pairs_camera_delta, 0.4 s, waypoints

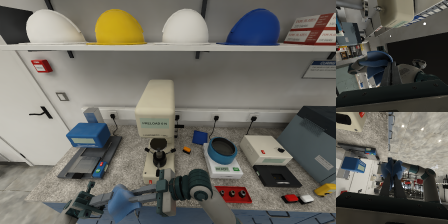R -130 322 429, -90 35 27, -3 56 -83, 12. L -215 323 426, 82 -46 -34, -57 -69 -45, 3. Camera 1659, 0 -83 -56

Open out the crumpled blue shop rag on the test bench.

R: position x=+0 y=+0 z=+0 grip=-3 | L: position x=+0 y=+0 z=-1 rotation rx=+0.5 ry=+0.1 rz=-0.1 grip=+27
